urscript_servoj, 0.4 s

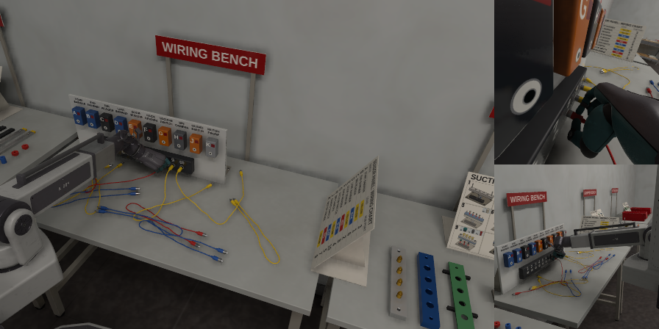R joints -19 80 108 -44 -61 115, 731 120 55, 43 14 -89, 32 -95 0, 0, tips 17 37 104, 20 58 103, 7 32 70, -8 28 64, -17 31 57. Torso joints 680. Base. Camera -166 -916 1047, 68 45 -58, 58 -81 6
servoj([-0.3369, 1.3931, 0.108, -0.7640, -1.0729, 2.0110])
rq_move(255)
set_thumb([0.017, 0.037, 0.104])
set_index([0.020, 0.058, 0.103])
set_middle([0.007, 0.032, 0.070])
set_ring([-0.008, 0.028, 0.064])
set_little([-0.017, 0.031, 0.057])
set_torso([0.680])
set_base([0.000, 0.000, 0.0000])

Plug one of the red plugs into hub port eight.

servoj([-0.3365, 1.3932, 0.106, -0.7628, -1.0725, 2.0074])
set_thumb([0.015, 0.034, 0.105])
set_index([0.019, 0.060, 0.103])
set_little([-0.016, 0.031, 0.056])
set_base([0.000, 0.000, -0.0001])
